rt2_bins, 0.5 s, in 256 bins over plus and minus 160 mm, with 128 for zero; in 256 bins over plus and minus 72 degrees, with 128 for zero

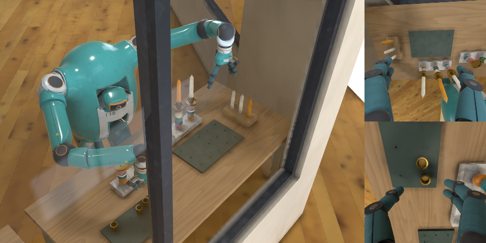R 529 -149 109, 0 0 -100, -99 -11 0, 82, tips 0 -54 146, 12 46 147, -12 45 147. L 445 367 394, 0 0 -100, 0 -100 0, 126, tips 0 75 145, 12 -74 147, -12 -74 147. Base. Camera 1395 -740 1432, -55 50 -67, 67 74 1

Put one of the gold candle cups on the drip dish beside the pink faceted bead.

0 128 128 107 128 128 128 159 128 138 128 128 115 128 128 115 128 128 128 128 128 128 128 0 128 128 128 128 128 128 128 128 128 128 128 128
